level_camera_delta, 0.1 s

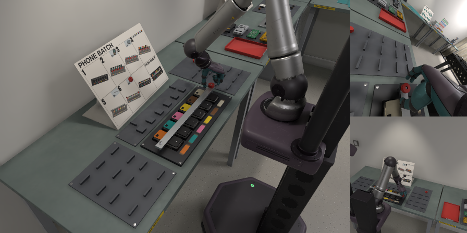R 169 687 997, 1 100 0, 89 -1 46, 51, tips 15 14 124, 24 79 125, 6 79 125, -10 40 66, -21 39 60. Camera 737, 0 67 75, 100 0 0

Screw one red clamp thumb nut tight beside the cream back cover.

R500498499500455500501t500500500i500500500m500500500r500500500l500500500
